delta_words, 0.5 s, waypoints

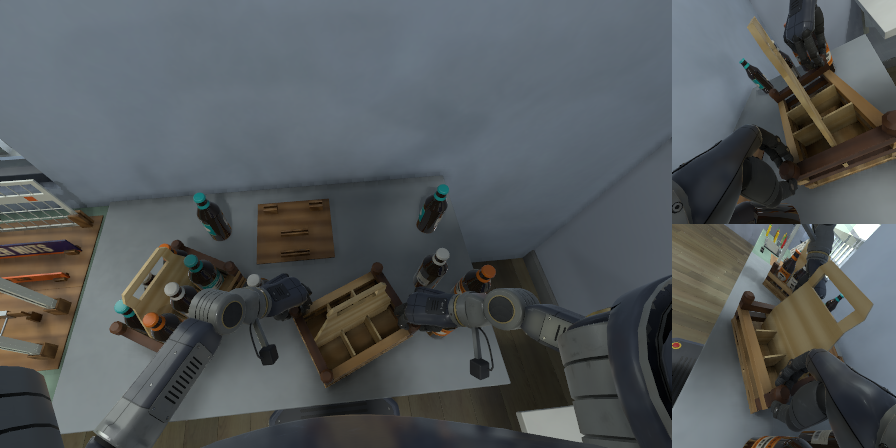R 174 743 168, -1 100 0, -95 -1 30, 19, tips 15 29 124, 24 63 125, 7 65 125, -10 42 56, -22 42 51. L -94 744 201, 0 100 0, -79 0 -61, 19, tips 15 -28 125, 25 -62 126, 6 -62 125, -10 -43 56, -22 -42 51. Base. Head -6 60. Camera 854, 0 87 50, 100 0 0

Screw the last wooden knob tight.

R up 1 tipaway 0 open 5t500497500i500503500m500503500r500500500l501499500 L right 0 tipaway 0 close 15t502488498i498510497m500502499r500501500l501501501 B500500500 E500500
